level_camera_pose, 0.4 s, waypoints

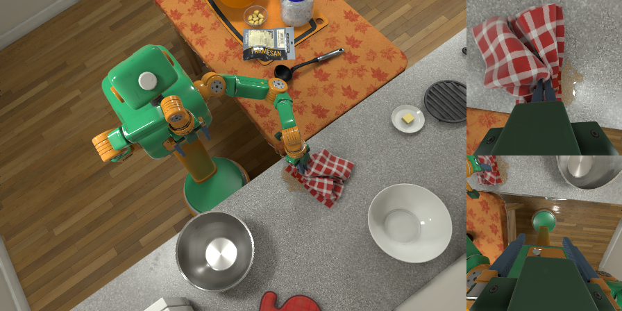R -262 1017 434, 0 100 0, -82 0 -57, 80. L 73 1308 435, 18 97 -18, -66 -1 -75, 4. Camera 1334, -13 93 36, 99 14 0
R435754359500600500418500443080 L518827359518597482434499425004

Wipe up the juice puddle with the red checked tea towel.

R434754359500600500418500443080 L506828363518597483434499425005
